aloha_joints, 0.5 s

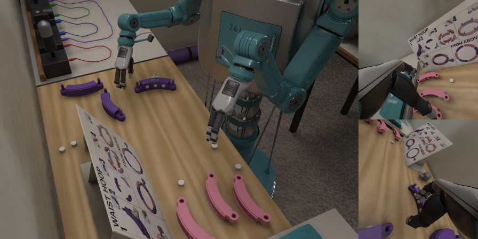R joints -31 17 41 126 55 -71 -33, 254 -418 95, -1 0 -100, 98 21 -1, 54, tips 15 12 125, 21 81 126, 4 81 125. L joints 29 -10 -29 123 -17 -115 19, 440 64 262, 0 0 -100, -100 0 0, 96, tips 15 12 123, 21 -106 124, 4 -106 125. Torso joints 355. Base. Camera 1038 282 897, -61 -36 -70, -51 86 0
[0.504, -0.176, -0.499, 2.145, -0.291, -2.003, 0.337, 1.00, 0.015, 0.012, 0.123, 0.021, -0.106, 0.124, 0.004, -0.106, 0.125, -0.544, 0.290, 0.710, 2.204, 0.955, -1.245, -0.578, 0.56, 0.015, 0.012, 0.125, 0.021, 0.081, 0.126, 0.004, 0.081, 0.125, 0.355, 0.000, 0.000, 0.000]

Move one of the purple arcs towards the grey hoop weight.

[0.507, -0.177, -0.499, 2.146, -0.291, -2.006, 0.336, 1.00, 0.015, 0.012, 0.123, 0.021, -0.106, 0.124, 0.004, -0.106, 0.125, -0.362, 0.214, 0.627, 2.178, 0.596, -1.255, -0.246, 0.56, 0.015, 0.012, 0.125, 0.021, 0.081, 0.126, 0.004, 0.081, 0.125, 0.354, 0.000, 0.000, 0.000]
